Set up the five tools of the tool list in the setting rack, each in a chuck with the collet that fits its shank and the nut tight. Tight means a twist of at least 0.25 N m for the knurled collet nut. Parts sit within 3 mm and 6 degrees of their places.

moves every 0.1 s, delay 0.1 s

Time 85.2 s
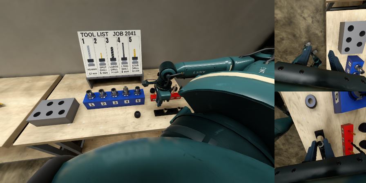C546 R526604333500600501489499599021e600540319 L373573276500600500517500599050e374533203 E460546

R475465511
R474469516e475493526
R472475522
R471484528e471490524
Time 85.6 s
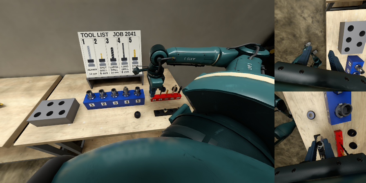C546 R515591339501600500489500599021e590538330 L373573276500600500517500599050e374532203 E460546

R473491532 Le500504500
R475496533e473493518
R477499531 Le500504501
R480502526e479492512
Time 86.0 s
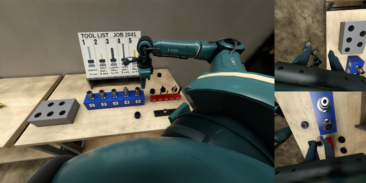C546 R505589351501600500490500599021e579537336 L375574274500600500517500599050e375533201 E460546

R486508518 Le500504500
R491508510e491497504
R497510502
R499504500
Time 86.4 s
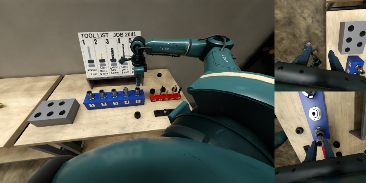C546 R501592356501600500490500599021e575536339 L375574274500600500517500599050e375534201 E460546

hold
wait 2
R500500500
R500501500
R500502500
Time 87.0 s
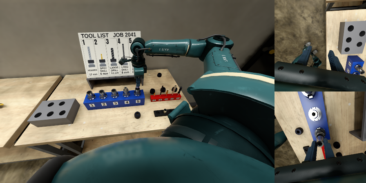C546 R501593356500600500490500599021e575536339 L375574274500600500517500599050e375534201 E460546

R500504500
R500505500
R500505500
R500505500
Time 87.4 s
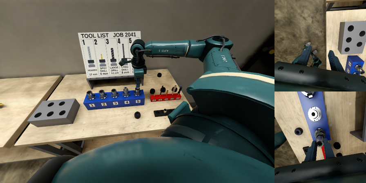C546 R501595356501600500490500599021e575537339 L375574274500600500517500599050e375534201 E460546

R500505500
R500505500
R500505500
R500505500
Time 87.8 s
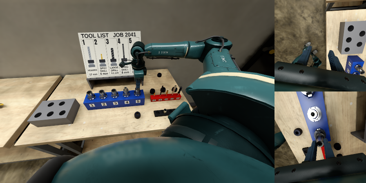C546 R501598356500600500490500599021e575538339 L375574274500600500517500599050e375534201 E460546

R500505500
R500505500
R500505500
R500505500
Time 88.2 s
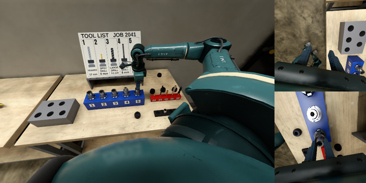C546 R501600356501600500490500599021e575538339 L375574274500600500517500599050e375534201 E460546

R500505500
R500504500
R500503500
R500502500
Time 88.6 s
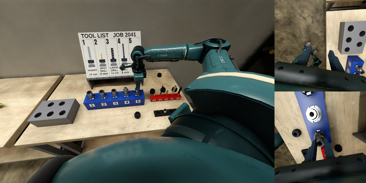C546 R501602356501600500490500599021e574539339 L375574274500600500517500599050e375534201 E460546

hold
hold
R500502500500500500517
hold
hold
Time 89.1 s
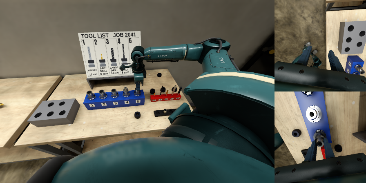C546 R501602356500600501490499599029e574539339 L375574274500600500517500599050e375534201 E460546

hold
hold
hold
R500496500
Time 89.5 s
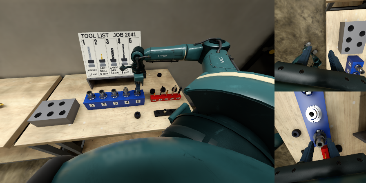C546 R501602356501600500490500599038e574539339 L375574274500600500517500599050e375534201 E460546

R500491500
R500486500
R501482499
R506482493
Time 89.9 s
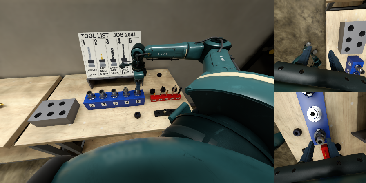C546 R501597356500600501490499599038e575538339 L375574274500600500517500599050e375534201 E460546

R513485485
R520494476
R523502471
R526506469
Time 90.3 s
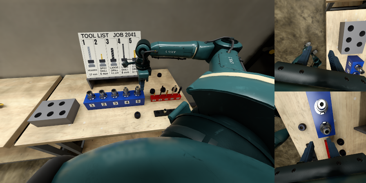C546 R509594347500600501490499599038e584538334 L375574274500600500517500599050e375534201 E460546

R529508469
R530510473
R531513477
R533517482
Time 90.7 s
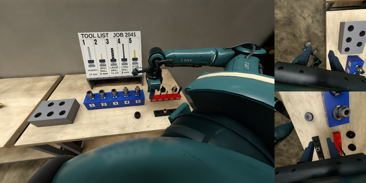C546 R522598335500600501490499599038e596539323 L375574274500600500517500599050e375534201 E460546

R535520486
R535522492e526503464
R534524497
R532527499
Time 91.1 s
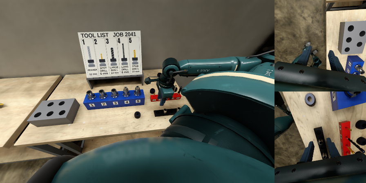C546 R535605331500600501490499599038e606539312 L375574274500600500517500599050e375534201 E460546

R529528499
R519529499e506499489
R508529500
R502526501
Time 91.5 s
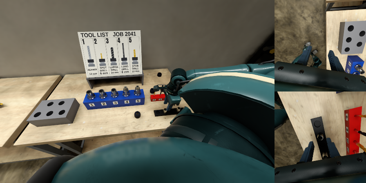C546 R543618332500600500489500599038e609538304 L373573276500600500517500599050e374534203 E460546

R500522500
R500515500
R500510500
R500505499
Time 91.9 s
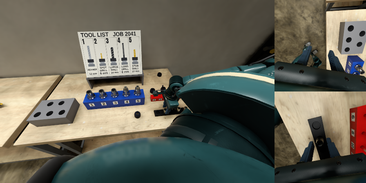C546 R543626332501600500489500599038e607538308 L373573276500600500517500599050e374534203 E460546

hold
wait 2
R500500500500500500492
hold
R499499500
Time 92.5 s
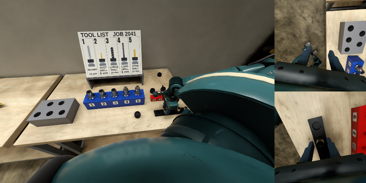C546 R543627332500600501489500599033e607538309 L373573276500600500517500599050e374534203 E460546

hold
R499500500500500500470
hold
hold
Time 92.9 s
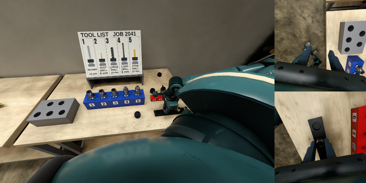C546 R543627332501600501490500599021e607538309 L373573276500600500517500599050e374534203 E460546

hold
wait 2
R501496500
R501491500
R500484500
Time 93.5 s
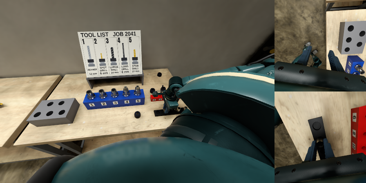C546 R543625332500600500490500599021e607538308 L373573276500600500517500599050e374534203 E460546

R499477500
R494470501
R487466501
R478466503
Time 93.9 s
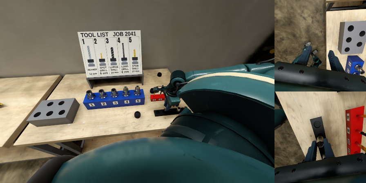C546 R541614333500600501490499599021e608538305 L373573276500600500517500599050e374534203 E460546

R471468503
R468470504
R466471504
R466474505
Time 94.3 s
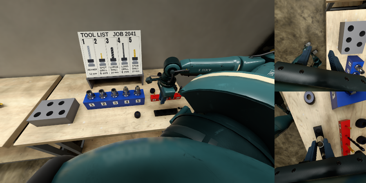C546 R531602334501600501489500599021e603539314 L373573276500600500517500599050e374534203 E460546

R466478506
R464481508
R461484510
R459487512e460494531
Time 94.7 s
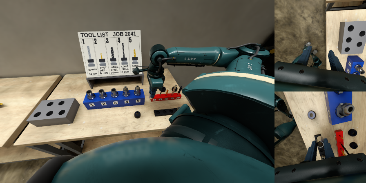C546 R514591337501600500490500599021e587539333 L373573276500600500517500599050e374534203 E460546

R457491512
R457495512
R458497512e459496519
R460497513 Le500504501
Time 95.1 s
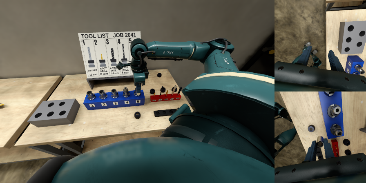C546 R497589340501600500490500599021e570538341 L375575274500600500517500599050e375534201 E460546

R460497514e461495512
R459497514
R458495514
R460498513
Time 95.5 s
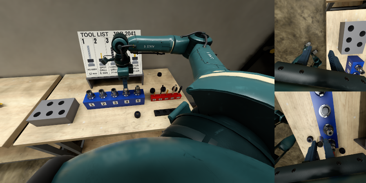C546 R477586348501600500490500599021e550535348 L373573276500600500517500599050e374534203 E460546

R463500512
R469504510
R477507507
R488509504
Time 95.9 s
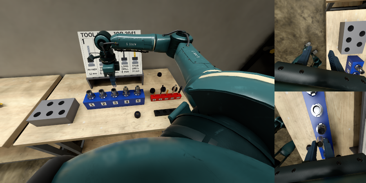C546 R464586352501600500490500599021e539535349 L373573276500600500517500599050e374534203 E460546

R496508502
R500505501
hold
hold
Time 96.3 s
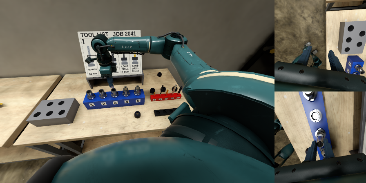C546 R460589354500600501490500599021e536537349 L373573276500600500517500599050e374534203 E460546

hold
R500501500
R500502500
R499504500
R498505500
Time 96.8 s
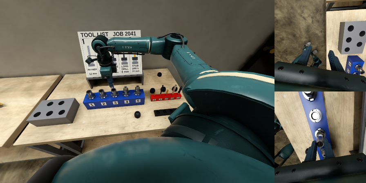C546 R460590354501600500490500599021e536537349 L373573276500600500517500599050e374534203 E460546

R499506500
R500506500
R500505500
R499505500
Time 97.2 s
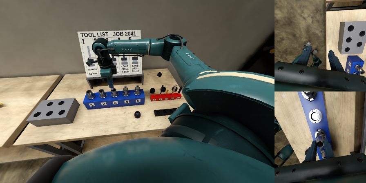C546 R460593354501600500490500599021e536538349 L373573276500600500517500599050e374534203 E460546

R499505500
R500505500
R500505500
R500507500
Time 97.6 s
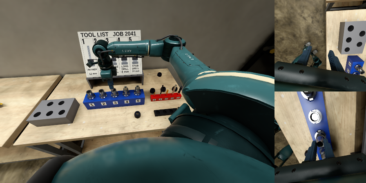C546 R460594354500600501490499599021e535539349 L373573276500600500517500599050e374534203 E460546

R500500500
hold
hold
hold
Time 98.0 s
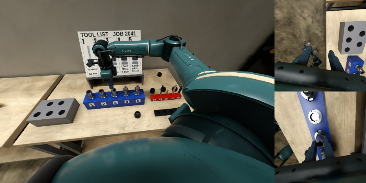C546 R460594354501600500490500599021e535539349 L373573276500600500517500599050e374534203 E460546

R500500500
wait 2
R500499500
R501498501
R502497501
R503497500
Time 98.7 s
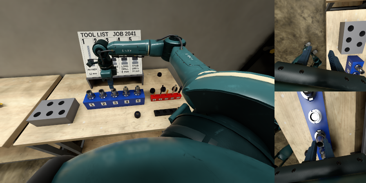C546 R460594354501600500490500599021e535539349 L373573276500600500517500599050e374534203 E460546

hold
R502500500
hold
hold
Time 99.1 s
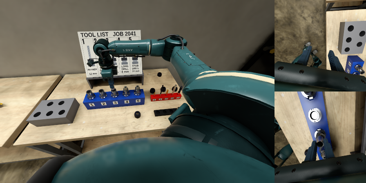C546 R461594354501600500490500599021e536539349 L373573276500600500517500599050e374534203 E460546

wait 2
R500501500
R500503500
R500505500
R500506500
R500506500
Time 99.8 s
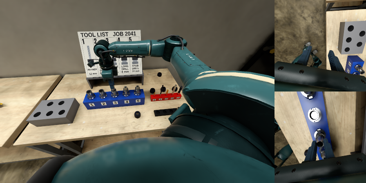C546 R461595354501600500490500599021e536539349 L373573276500600500517500599050e374534203 E460546

R499505500
R499505500
R500505500
R500505500
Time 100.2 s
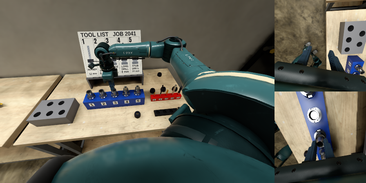C546 R461598354501600500490500599021e536540349 L373573276500600500517500599050e374534203 E460546

R500505500
R500505500
R500505501
R500505500
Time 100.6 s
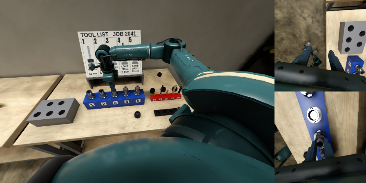C546 R461600354501600500490500599021e536541349 L373573276500600500517500599050e374534203 E460546

R500503500
R500502500
hold
hold
R500500500
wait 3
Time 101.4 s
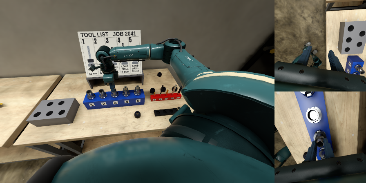C546 R461600354501600501490500599021e536542349 L373573276500600500517500599050e374534203 E460546

R500500500500500500517
hold
hold
hold
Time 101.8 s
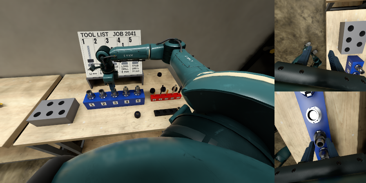C546 R461600354501600501490500599038e536542349 L373573276500600500517500599050e374534203 E460546

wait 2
R500498500
R500494500
R500487500
R502482499
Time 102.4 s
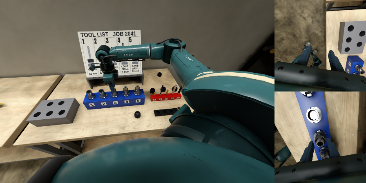C546 R461599354501600500490500599038e537540349 L373573276500600500517500599050e374534203 E460546

R510482497
R520485493
R531494488
R538501485
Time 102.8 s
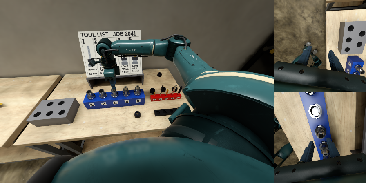C546 R466592352500600501490499599038e541538349 L373573276500600500517500599050e374534203 E460546

R541504484
R541503484
R541502484
R541502485
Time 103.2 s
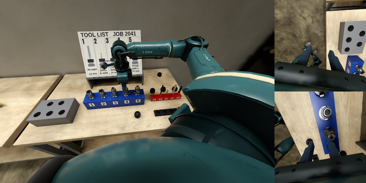C546 R485593345500600501490499599038e563539345 L373573276500600500517500599050e374534203 E460546

R541502485
R540502485
R541503486
R541505488
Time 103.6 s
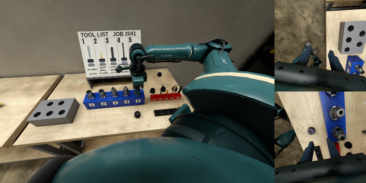C546 R502594338500600501489499599038e580540337 L373573276500600500517500599050e374534203 E460546

R541508490
R541510493
R541511496
R541512498
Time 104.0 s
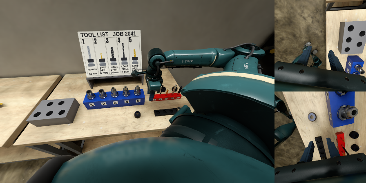C546 R520597335500600501490499599038e597539322 L373573276500600500517500599050e374534203 E460546

R541514500e530499459
R541516500
R541515501
R541514502e519495459
